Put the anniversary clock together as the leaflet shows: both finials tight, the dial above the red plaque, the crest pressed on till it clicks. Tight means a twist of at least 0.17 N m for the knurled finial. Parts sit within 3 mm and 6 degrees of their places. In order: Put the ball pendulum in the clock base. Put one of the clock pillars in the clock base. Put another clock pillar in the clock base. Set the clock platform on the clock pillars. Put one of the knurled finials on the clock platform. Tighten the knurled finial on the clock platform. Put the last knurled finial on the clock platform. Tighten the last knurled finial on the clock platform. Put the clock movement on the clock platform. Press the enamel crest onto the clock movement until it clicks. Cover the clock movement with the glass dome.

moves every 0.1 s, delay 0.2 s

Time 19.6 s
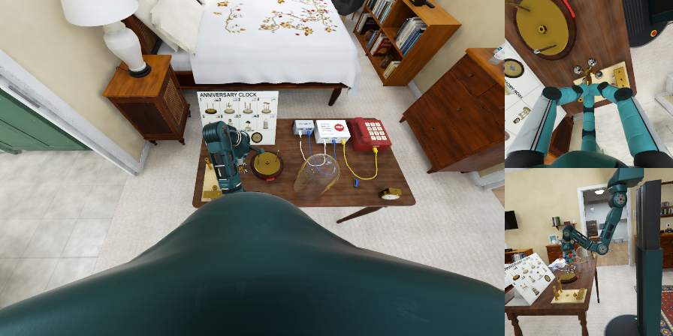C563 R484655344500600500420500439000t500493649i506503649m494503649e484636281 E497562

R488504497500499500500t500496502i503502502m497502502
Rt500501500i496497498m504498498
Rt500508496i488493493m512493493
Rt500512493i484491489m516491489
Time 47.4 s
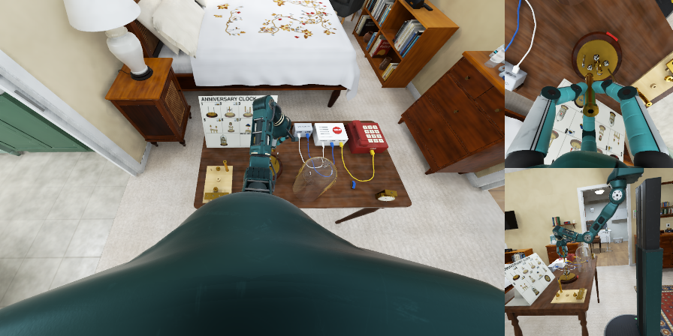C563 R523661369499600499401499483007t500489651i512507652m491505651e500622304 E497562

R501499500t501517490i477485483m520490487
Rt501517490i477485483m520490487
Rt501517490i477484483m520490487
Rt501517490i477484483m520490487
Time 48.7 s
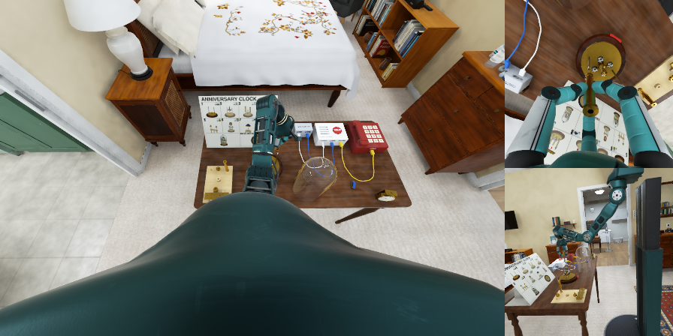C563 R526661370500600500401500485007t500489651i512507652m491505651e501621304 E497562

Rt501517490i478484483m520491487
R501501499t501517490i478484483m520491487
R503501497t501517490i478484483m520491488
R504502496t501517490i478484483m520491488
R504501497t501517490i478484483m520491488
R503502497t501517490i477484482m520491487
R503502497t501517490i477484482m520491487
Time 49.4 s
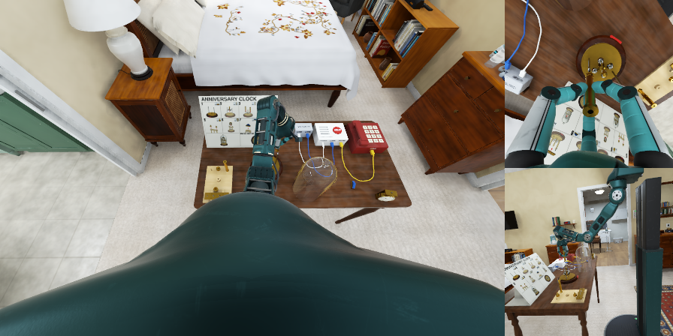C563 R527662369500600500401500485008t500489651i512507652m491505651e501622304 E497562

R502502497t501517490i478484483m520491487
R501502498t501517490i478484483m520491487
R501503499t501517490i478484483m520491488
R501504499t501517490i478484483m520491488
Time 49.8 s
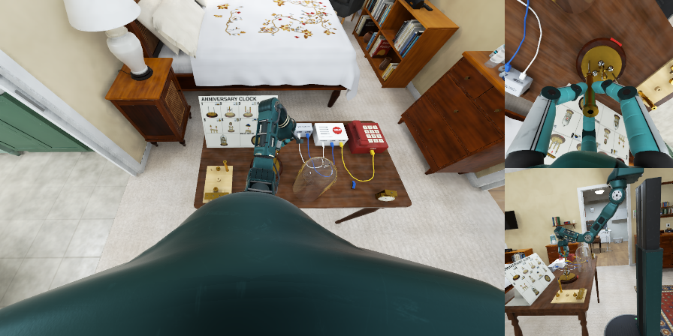C563 R528663368500600500401500485008t500489651i512507652m491505651e502623303 E497562

R500504500t501517490i477484483m520491488
R500504500t501517490i477484482m520491487
R499504500t501517490i478484483m519491487
R499506499t501517490i478484483m519491488
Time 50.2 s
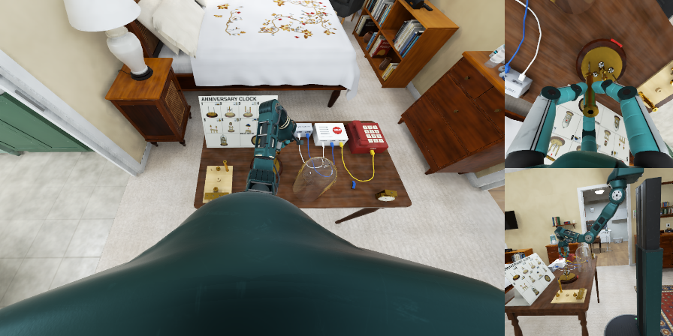C563 R528664368500600500401500485008t500489651i512507652m491505652e502623302 E497562

R500500500t501517490i478484483m519492488
R500499500t501517490i478484483m519492488
Rt501517490i478484483m519492488
Rt501517490i478484483m519492488
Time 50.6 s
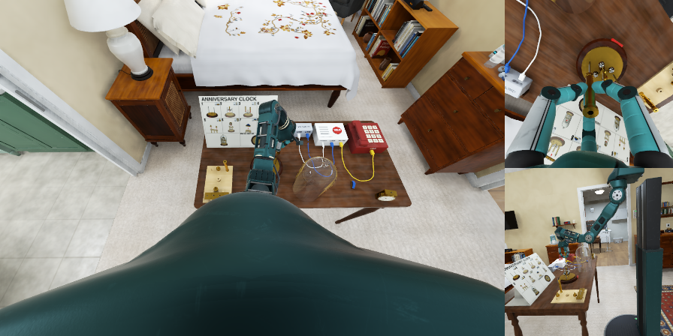C563 R528664368500600500401500485007t500489651i512507651m491505651e502623303 E497562

Rt501517490i478484483m519492488
Rt501517490i478484483m519492488
R499499500t501517490i478483483m519492488
R496494502t501517490i478483483m519492488
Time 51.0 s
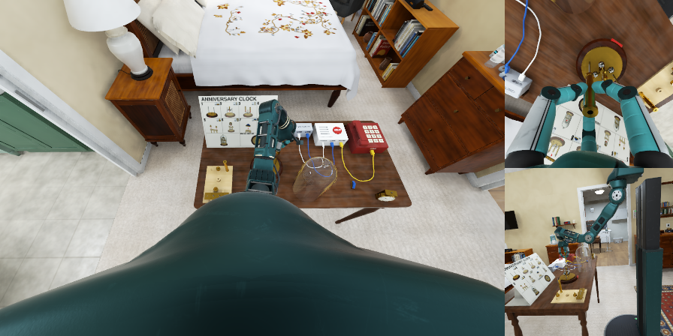C563 R528664368500600500401500485007t500489651i512507651m491505651e502623302 E497562

R493489504t501517490i478483483m519492488
R494488505t501517491i478483483m519492489
R496492503t501517491i478483483m519492489
R498496502t501517491i478483483m519492489
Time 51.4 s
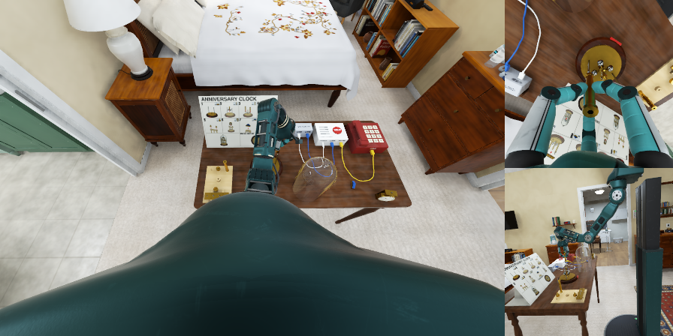C563 R527662368500600500401500485007t500489651i512507651m491505651e501622303 E497562

Rt501517490i478483483m519492488
R500499501t501516490i478484483m519492488
Rt501516490i479484484m518493489
Rt501516491i479484484m518493490
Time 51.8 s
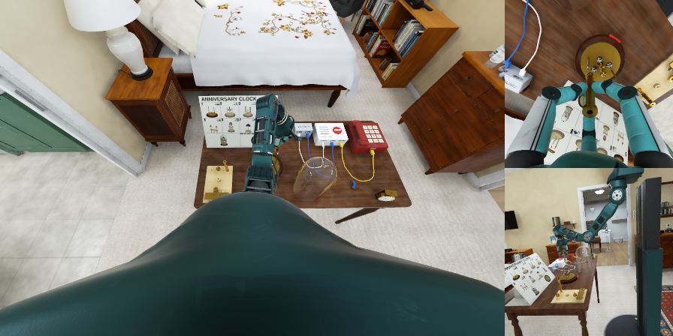C563 R526660370500600500401500485008t500489652i512507651m490506652e501621304 E497562

Rt501516491i478483483m519492489
Rt501517490i477483482m519492488
R503503499t502517490i477483482m519492488
R506506497t502517490i478483483m519492488
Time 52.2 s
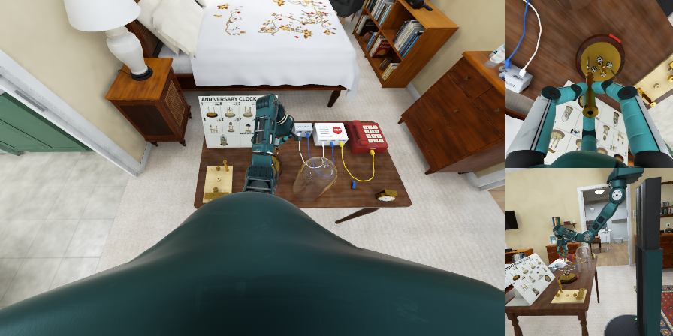C563 R526660370500600500401500485008t500489651i512507651m490506652e501621304 E497562

R507508497t502517490i478483483m519492488
R505506498t502517490i478483483m519492488
R502504499t502517490i478483482m519493488
Rt502517490i478483483m519493489
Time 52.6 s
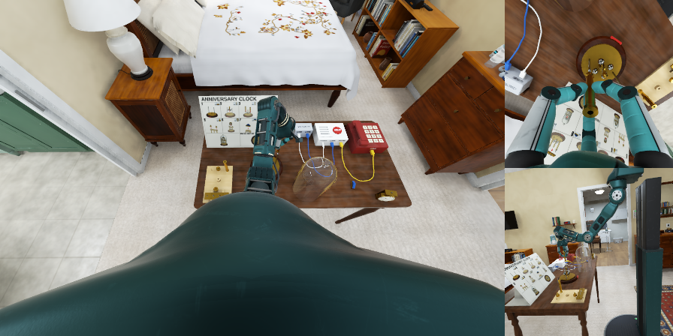C563 R527662369500600500401500485008t500489651i512507651m490506652e501622303 E497562

Rt502517490i478483483m519493489
Rt502517490i478483483m519493489
Rt502517490i478483483m519493489
Rt502517490i478483483m519493489
R500500500t502517490i478483483m519493489
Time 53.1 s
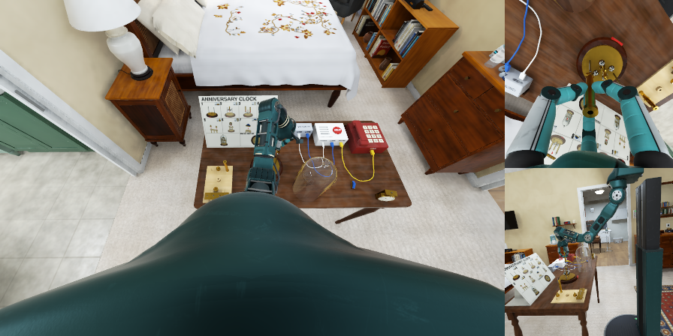C563 R528663369500600500401500485008t500489651i512507651m490505652e502622303 E497562

R500501499t502517490i478483483m519493489
R501503498t502517490i478483483m519493489
R501504498t502517490i478483483m519493489
R500504499t502517490i478483483m519493489
R499505500t502517490i478483483m519493489
R500500500t502517490i478483483m518493489
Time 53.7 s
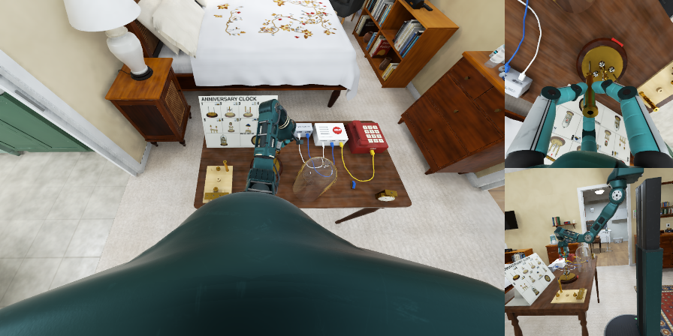C563 R528664368500600500401500485008t500489651i512507651m490505652e502623302 E497562

Rt502517490i478483483m518493489
R500500500t502517490i478483483m519493489
Rt502517490i478483483m518493489
Rt502517490i478483483m518493489
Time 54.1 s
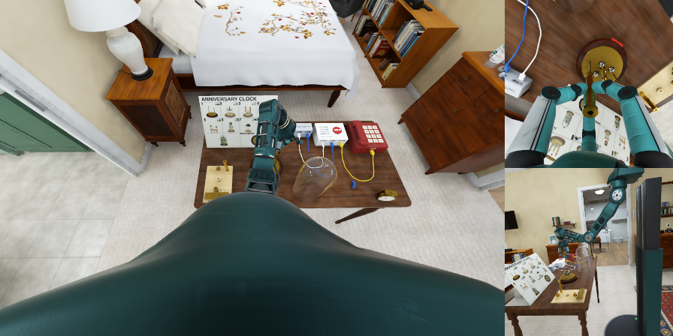C563 R528664369500600500401500485008t500489651i512507651m490506652e502623303 E497562

Rt502517490i478483482m518493489
Rt502517490i478483482m518493489
R499499500t502517490i478483482m518493489
R499498500t502517490i478483482m518494489
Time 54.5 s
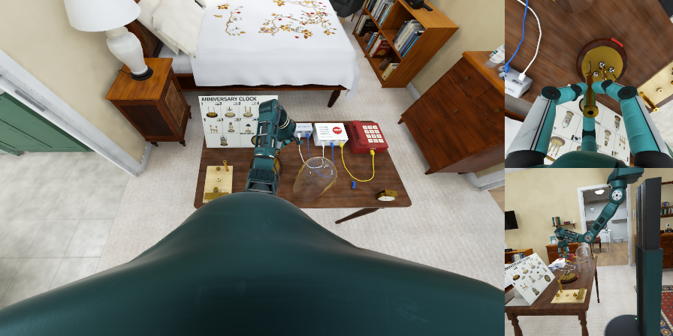C563 R528664368500600500401500485008t500489651i512507651m490506652e502623303 E497562

R500498501t502517490i478483482m518494489
R502499501t502517490i478483482m518494489
R502500501t502517490i478483482m518494489
R502502500t502517490i478483482m518494489
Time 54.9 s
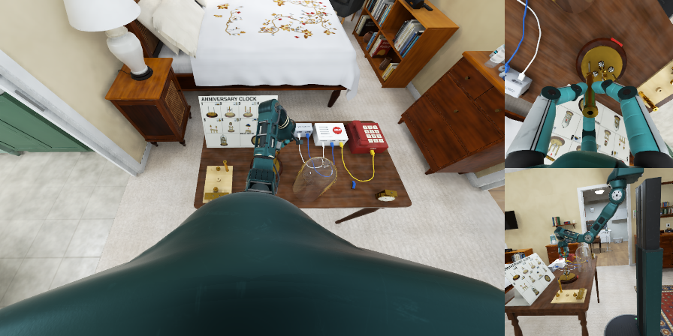C563 R528664368500600500401500485008t500489651i512507651m490506652e502623302 E497562

R501504500t502517491i478483483m518494490
R501505499t502517491i478483483m518494490
R500500500t502517490i478483483m518494490
Rt502517490i478483483m518494490
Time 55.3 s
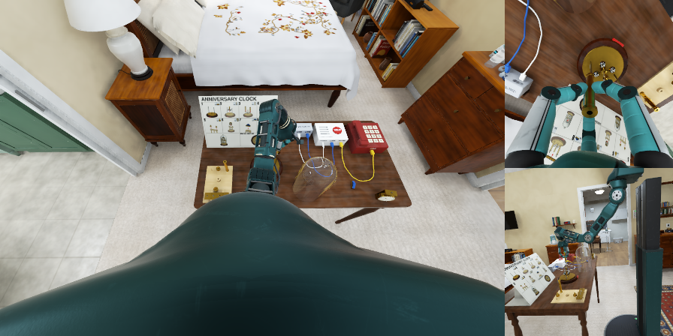C563 R529664369500600500401500485007t500489651i512507651m490506651e502623303 E497562

Rt502517490i478483483m518494490
R500500500t502517490i478483483m518494490
Rt502517490i478483483m518494490
Rt502517490i478483483m518494490
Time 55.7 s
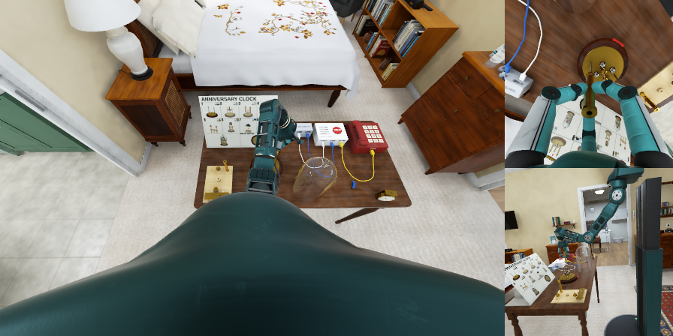C563 R529664369500600500401500485008t500489651i512507651m490506652e502622303 E497562

Rt502517490i478483483m518494490
R500499500t502517490i478483483m518494490
R499498500t502517490i478483483m518494490
R498498499t502517490i478483483m518494490
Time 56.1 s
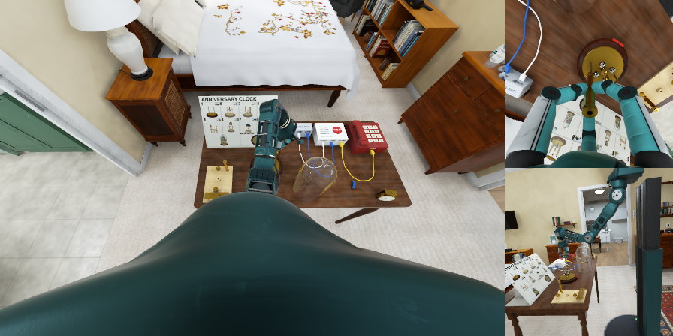C563 R529664369500600500401500485008t500489651i512507651m490506652e502622303 E497562

R497498498t502517490i478483483m518494490
R497501498t502517490i478483483m518494490
R498503499t502517490i478483483m518494490
R500504500t502517490i478483483m518494490
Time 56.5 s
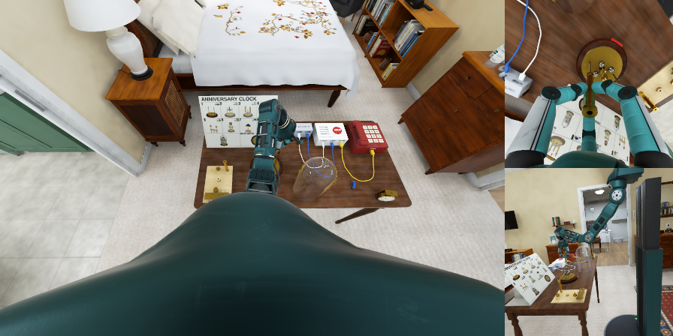C563 R528664368500600500401500485008t500489651i512507651m490506652e502623302 E497562

R501504500t502517490i478483483m518494490
R500500500t502517490i478483483m518494490
Rt502517490i478483483m518494490
R500500501t502517490i478483483m518494490
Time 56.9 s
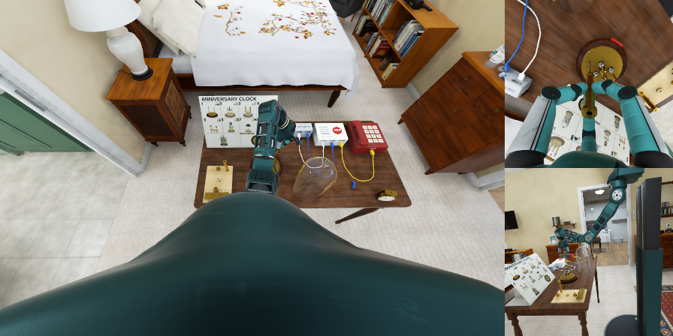C563 R528664368500600500401500485008t500489651i512507651m490506652e502623303 E497562

Rt502517490i478483483m518494490
Rt502517490i478483483m518494490
Rt502517490i478483483m518495490
Rt502517490i478483483m518495490
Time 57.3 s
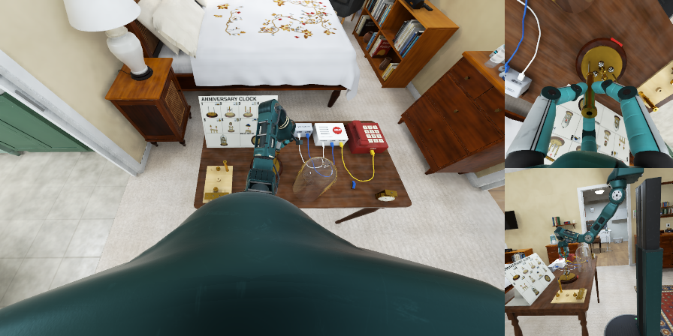C563 R528664368500600500401500485008t500489651i512507651m490506652e502623302 E497562

R500499500t502517490i478483483m518495490
R500498500t502517490i478483483m518495490
R502498499t502517490i478483483m518495490
R503498499t502517490i478483483m518495490
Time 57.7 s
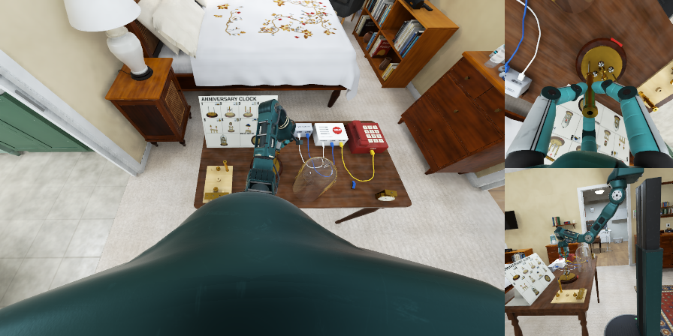C563 R528664368500600500401500485008t500489651i512507651m490506652e502623302 E497562

R503501499t502517490i478483483m518495490
R501503500t502517490i478483483m518495490
R500505500t502517490i478483483m518495490
R499505500t502517490i478483483m518495490
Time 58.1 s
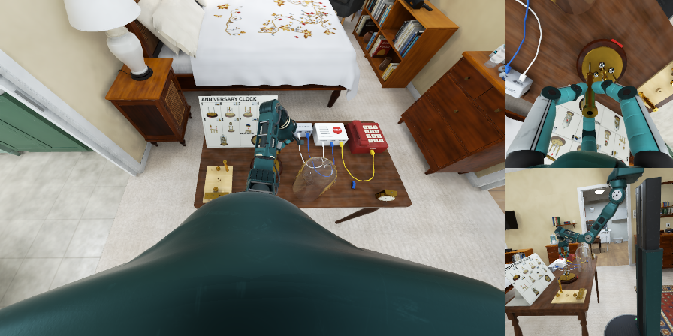C563 R529664368500600500401500485008t500489651i512507651m490506652e502623302 E497562

R500500500t502517490i478483483m518495490
Rt502517490i478483483m518495490
R500500501t502517490i478483483m518495490
Rt502517490i478483483m518495490
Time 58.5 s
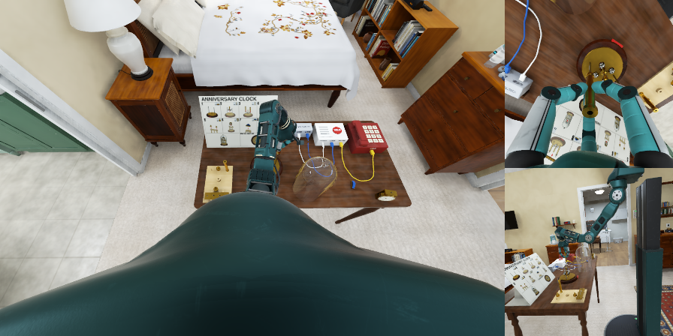C563 R529664368500600500401500485008t500489651i512507651m490506652e502623303 E497562

Rt502517490i478483483m518495490
Rt502517490i478483483m518495490
Rt502517490i478483483m518495490
R499499500t502517490i478483483m518495490
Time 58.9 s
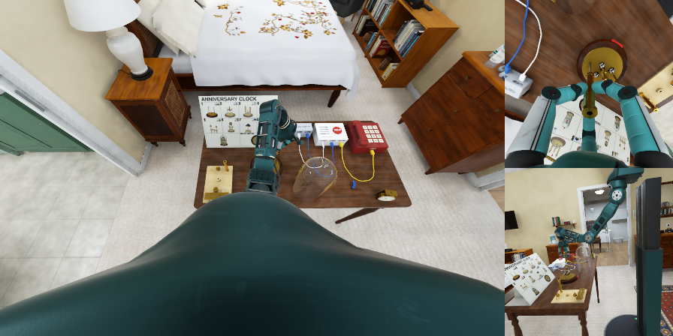C563 R529664368500600500401500485008t500489651i512507651m490506652e502623302 E497562

R499498500t502517490i478483483m518495490
R499498502t502517490i478483483m518495490
R498499503t502517490i478483483m518495490
R498501503t502517490i478483483m518495490
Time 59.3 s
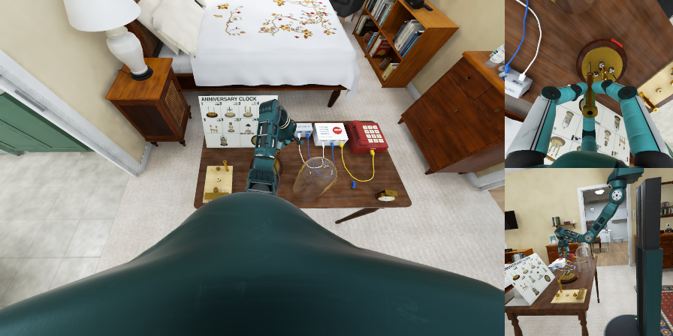C563 R528664368500600500401500485008t500489651i512507651m490506652e502623302 E497562

R499503501t502517490i478483483m518495490
R500503500t502517490i478483483m518495490
R500504499t502517490i478483483m518496490
R500506499t502517490i478483483m518496490
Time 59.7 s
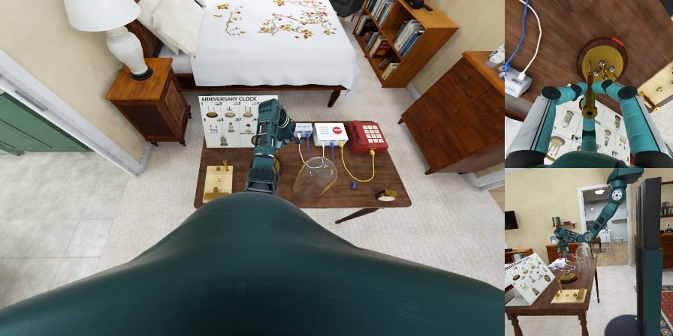C563 R528664369500600500401500485008t500489651i512507651m490506652e502622303 E497562

R500500500t502517490i478483483m518496490
Rt502516490i478483483m518496491
Rt502517490i478483483m518496491
Rt502517490i478483483m518496490
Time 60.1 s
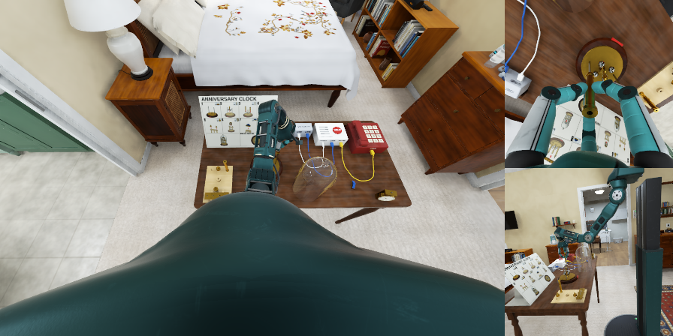C563 R528665369500600500401500485008t500489651i512507651m490506651e502623303 E497562

Rt502517490i478483483m518496490
Rt502516490i478483483m518496490
R500499500t502516490i478483483m518496490
R499498499t502517490i478483483m518496490
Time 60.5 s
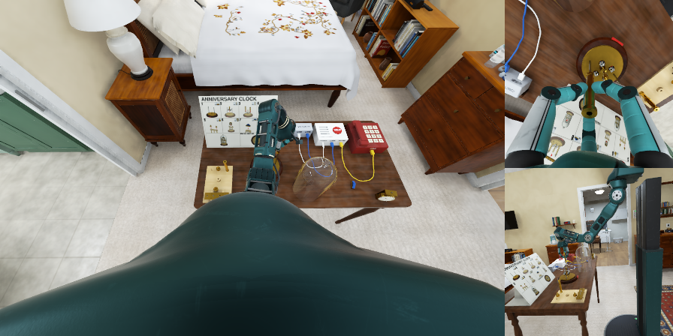C563 R528665369500600500401500485008t500489651i512507651m490506652e502622303 E497562

R499497499t502517490i478483483m518496490
R501497498t502516490i478483483m518496490
R503498498t502516490i478483483m518496490
R503502498t502516490i478483483m518496490
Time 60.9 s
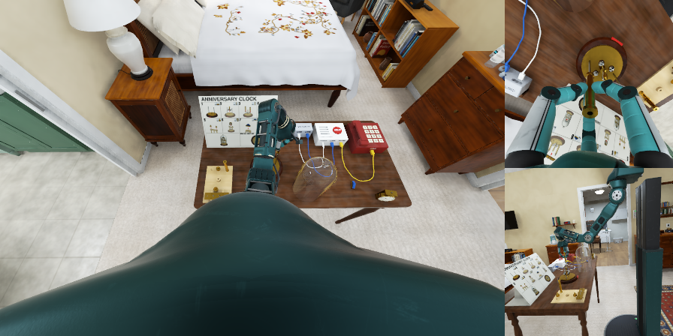C563 R528664369500600500401500485008t500489651i512507651m490506652e501623303 E497562

R502504500t502516490i478483483m518496490
R500505500t502516491i478483483m518496491
R500505500t502516491i478483483m518496491
R500500500t502516491i478483483m518496491
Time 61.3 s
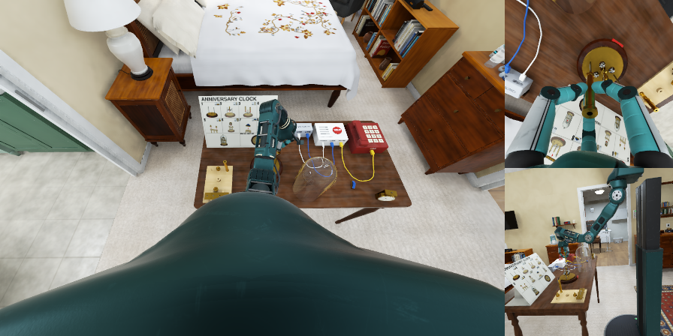C563 R529664368500600500401500485008t500489651i512507651m490506651e502623302 E497562

Rt502516491i478483483m518496491
R500500501t502516491i478483483m518496491
Rt502516491i478483483m518496490
Rt502516491i478483483m518496490
